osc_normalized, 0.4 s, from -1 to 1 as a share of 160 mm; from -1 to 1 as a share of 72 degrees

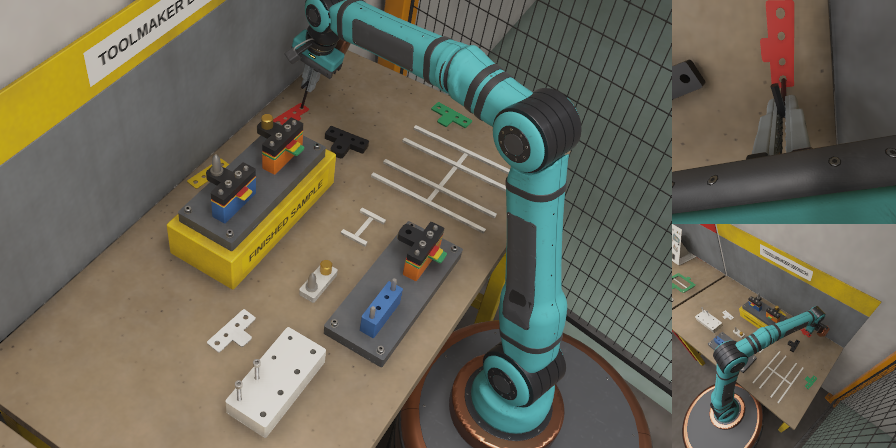R 735 -306 79, 18 -3 -98, 97 -14 19, 6. Camera 147 1043 1292, 22 -62 -76, -91 -41 7

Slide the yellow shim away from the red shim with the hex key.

[-0.023, -0.093, 0.000, 0.000, 0.000, 0.000, 1.00]
